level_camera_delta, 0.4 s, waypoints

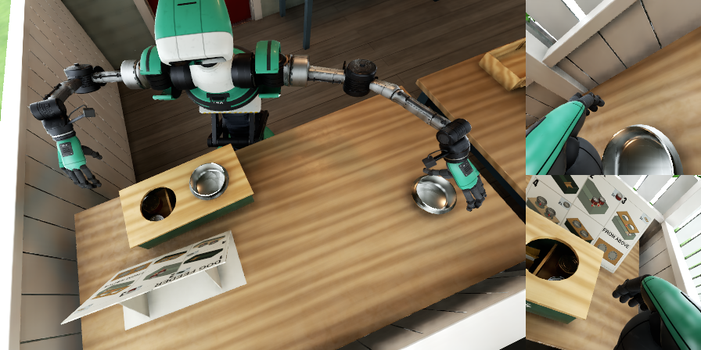R -625 715 383, 0 100 0, 20 0 -98, 91, tips 15 -6 124, 21 99 125, 4 100 126, -12 100 121, -27 96 106. L 509 829 313, 1 100 0, -59 1 81, 96, tips 15 35 107, 21 -129 108, 4 -130 109, -13 -130 106, -30 -124 85. Base. Camera 1733, -9 90 43, 100 10 0

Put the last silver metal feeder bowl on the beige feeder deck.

R500499501500500500501t500500500m500501500r500500500l499503498 L501511508500499500500t500500500m500500500r500500500l500500500 B500500500
